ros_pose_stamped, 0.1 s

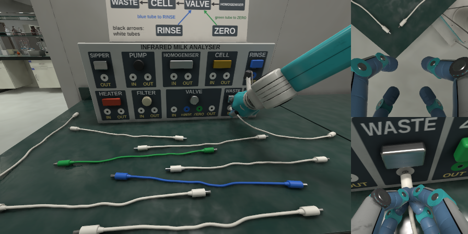R 646 -269 60, 81 -8 -57, -48 -65 -59, 0, tips 0 -4 122, 3 0 121, 0 8 123, -10 0 122. L 330 299 341, 0 0 -100, 0 -100 0, 40, tips 0 27 123, 27 0 123, 0 -27 123, -27 0 123. Base. Head -5 26. Camera 169 -7 270, 90 -7 -44, -8 -100 0
right_pose: {position: {x: 0.6460, y: -0.2686, z: 0.0596}, orientation: {x: -0.799, y: 0.386, z: -0.432, w: 0.160}}
right_gripper: {position: 0.0000}
right_thumb: {thumb_x: 0.0000, thumb_y: -0.0038, thumb_z: 0.1222}
right_index: {index_x: 0.0032, index_y: 0.0000, index_z: 0.1213}
right_middle: {middle_x: 0.0000, middle_y: 0.0083, middle_z: 0.1226}
right_ring: {ring_x: -0.0098, ring_y: 0.0000, ring_z: 0.1224}
left_pose: {position: {x: 0.3299, y: 0.2988, z: 0.3405}, orientation: {x: -1.000, y: 0.000, z: 0.001, w: 0.000}}
left_gripper: {position: 0.0401}
left_thumb: {thumb_x: 0.0000, thumb_y: 0.0270, thumb_z: 0.1230}
left_index: {index_x: 0.0265, index_y: 0.0000, index_z: 0.1228}
left_middle: {middle_x: 0.0000, middle_y: -0.0265, middle_z: 0.1228}
left_ring: {ring_x: -0.0265, ring_y: 0.0000, ring_z: 0.1228}
base: {forward: 0.0000, left: 0.0000, turn_left: 0.000}
head: {pan: -0.079, tilt: 0.451}

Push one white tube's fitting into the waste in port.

right_pose: {position: {x: 0.6478, y: -0.2687, z: 0.0596}, orientation: {x: -0.799, y: 0.386, z: -0.432, w: 0.160}}
right_thumb: {thumb_x: 0.0000, thumb_y: 0.0172, thumb_z: 0.1061}
right_index: {index_x: -0.0240, index_y: 0.0000, index_z: 0.0981}
right_middle: {middle_x: 0.0000, middle_y: -0.0207, middle_z: 0.0985}
right_ring: {ring_x: 0.0192, ring_y: 0.0000, ring_z: 0.0993}
left_gripper: {position: 0.0406}
left_thumb: {thumb_x: 0.0000, thumb_y: 0.0272, thumb_z: 0.1230}
left_index: {index_x: 0.0268, index_y: 0.0000, index_z: 0.1229}
left_middle: {middle_x: 0.0000, middle_y: -0.0268, middle_z: 0.1229}
left_ring: {ring_x: -0.0268, ring_y: 0.0000, ring_z: 0.1229}
head: {pan: -0.081, tilt: 0.450}
